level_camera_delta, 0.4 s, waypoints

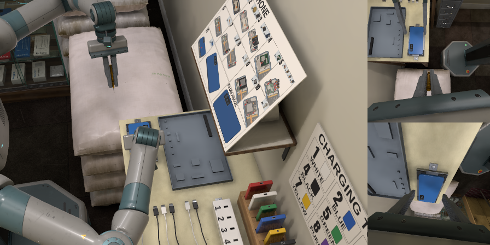R -94 1163 825, -12 82 57, -98 0 -20, 90. L -207 1069 1010, 7 95 -31, -93 -5 -35, 10. Base. Camera 1219, 4 79 62, 100 -5 0

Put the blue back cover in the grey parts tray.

R500500500500500500500 L475503561525565491490 B500500500
